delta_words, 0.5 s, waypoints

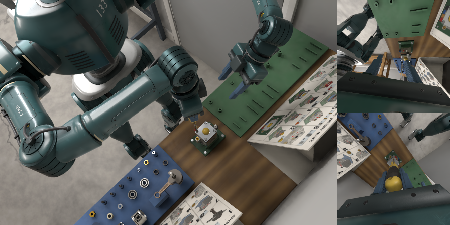R -74 651 297, 0 100 0, -27 0 96, 33. L 28 728 400, -55 81 -20, 35 0 -94, 60. Base. Camera 888, -18 89 41, 98 20 0

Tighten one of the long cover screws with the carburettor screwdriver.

R left 1 down 2 near 1 cw 64 close 33 L right 0 B500500500
